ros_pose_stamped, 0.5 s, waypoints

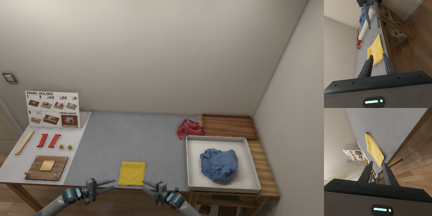R 526 -103 55, 50 77 -40, -61 -1 -79, 40. L 523 100 55, 52 -75 -41, -61 1 -79, 37. Base. Camera -75 -227 1349, 71 3 -70, 5 -100 2
right_pose: {position: {x: 0.5262, y: -0.1027, z: 0.0547}, orientation: {x: -0.710, y: 0.440, z: -0.011, w: 0.549}}
right_gripper: {position: 0.0398}
left_pose: {position: {x: 0.5226, y: 0.1003, z: 0.0549}, orientation: {x: -0.448, y: 0.709, z: -0.544, w: 0.021}}
left_gripper: {position: 0.0367}
base: {forward: 0.0000, left: 0.0000, turn_left: 0.000}

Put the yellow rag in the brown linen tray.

right_pose: {position: {x: 0.5095, y: -0.0981, z: 0.0539}, orientation: {x: -0.706, y: 0.438, z: -0.038, w: 0.555}}
right_gripper: {position: 0.0537}
left_pose: {position: {x: 0.5375, y: 0.0873, z: 0.0674}, orientation: {x: -0.415, y: 0.803, z: -0.425, w: 0.048}}
left_gripper: {position: 0.0699}
base: {forward: -0.0001, left: 0.0000, turn_left: 0.000}
